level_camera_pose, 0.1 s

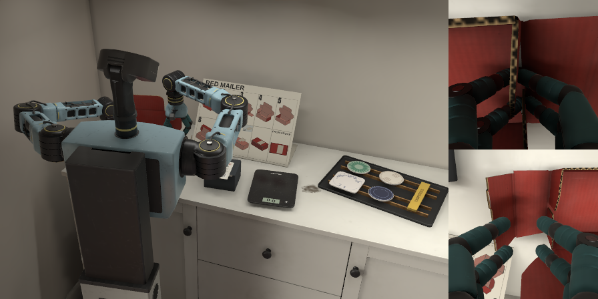R -168 919 1660, 3 100 0, -99 3 10, 27, tips 19 -21 130, 19 22 131, -19 23 131, -19 -20 130. L -441 1041 1689, 0 100 3, -99 -1 16, 0, tips 18 -1 127, 19 -14 128, -19 -5 129, -19 8 129. Base. Camera 1056, 1 51 86, 100 -1 0
R458730665503600500401503510027t500500500i500500500m500500500r500500500 L390760672500600503401499516000t500500500i500500500m500500500r500500500 B500500500

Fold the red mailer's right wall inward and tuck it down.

R468729665481598502402481510034t500497500i500503499m500503499r500495501 L389763672499600501401499516000t500486491i500516494m500528482r500469481
